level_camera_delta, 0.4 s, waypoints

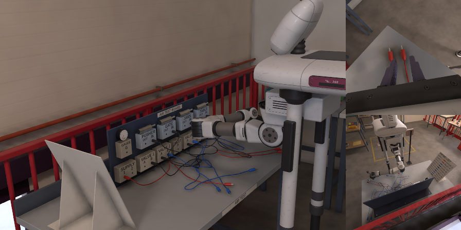R 504 760 1952, 62 77 14, 22 0 -98, 28. Base. Camera 824, -1 29 96, 100 4 0

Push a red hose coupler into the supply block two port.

R522535509500504499500 B500500500
